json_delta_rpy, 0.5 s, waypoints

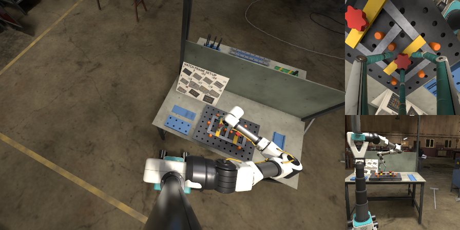R 400 -374 926, 0 0 -100, 8 100 0, 61, tips 0 -38 200, 32 18 199, -32 18 199. Base. Camera 28 -5 2044, 36 4 -93, 11 -99 -1

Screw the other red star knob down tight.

{"arm": {"position": {"x": 0.2, "y": -0.2, "z": 0.3}, "rotation": {"roll": -0.2, "pitch": 0.2, "yaw": 69.3}, "thumb": {"thumb_x": 0.0, "thumb_y": 0.1, "thumb_z": 0.0}, "index": {"index_x": -0.1, "index_y": 0.2, "index_z": 0.0}, "middle": {"middle_x": 0.4, "middle_y": 0.1, "middle_z": 0.0}}, "base": {"forward": 0.0, "left": 0.2, "turn_left": 0.0}}
